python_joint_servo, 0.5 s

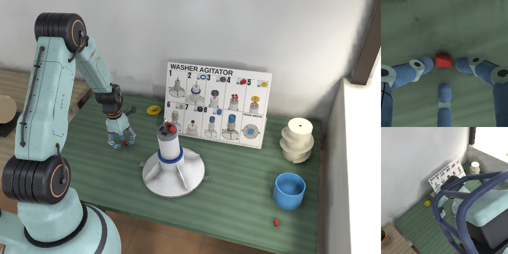R joints -9 39 115 -4 19 155, 415 67 28, 0 0 -100, -80 -60 0, 34, tips 0 -25 147, 21 13 147, -22 13 146. Torso joints 280. Base. Camera -355 -545 976, 67 27 -69, 31 -95 -7
arm.servo_j([-0.149, 0.684, 2.003, -0.063, 0.324, 2.711])
arm.gripper.move(0.034)
arm.move_thumb(0.000, -0.025, 0.147)
arm.move_index(0.021, 0.013, 0.147)
arm.move_middle(-0.022, 0.013, 0.146)
torso.move(0.280)
base.move(0.000, 0.000, 0.000)

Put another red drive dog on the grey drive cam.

arm.servo_j([-0.151, 0.710, 2.002, -0.067, 0.298, 2.717])
arm.move_thumb(0.000, -0.021, 0.147)
arm.move_index(0.018, 0.011, 0.147)
arm.move_middle(-0.027, 0.016, 0.147)
